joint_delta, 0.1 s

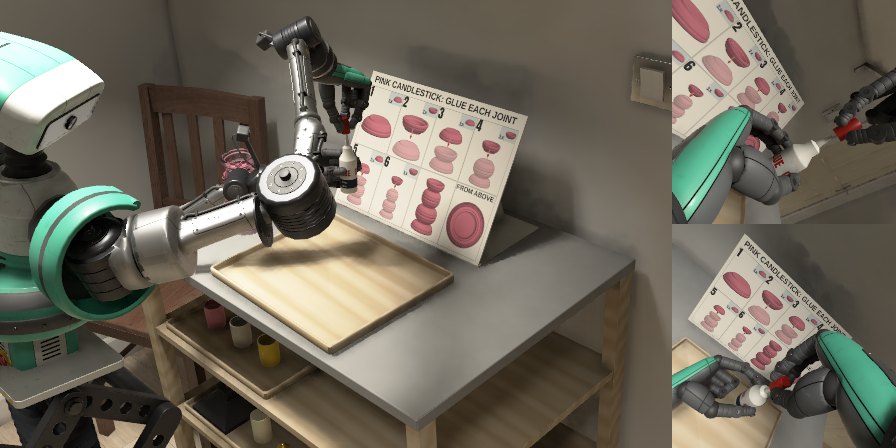R joints 115 44 -78 93 77 -86 44, 578 -160 1153, 1 0 -100, 100 8 1, 5, tips 15 36 125, 24 55 126, 5 56 125, -10 43 56, -22 42 51. L joints 35 -1 -35 96 23 -23 91, 578 -160 1064, 17 -98 14, -98 -17 4, 24, tips 15 -24 124, 22 -64 125, 5 -63 125, -10 -43 56, -22 -42 51. Torso joints 229. Base. Camera -416 -1325 1821, 55 67 -50, 74 -67 -9

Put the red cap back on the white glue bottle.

R500501500501500500500495t503518494i498490497m500493496r500500500l500500500 L505496505507498487502485t505463485i498519493m501518491r500500500l500500500 B500500500
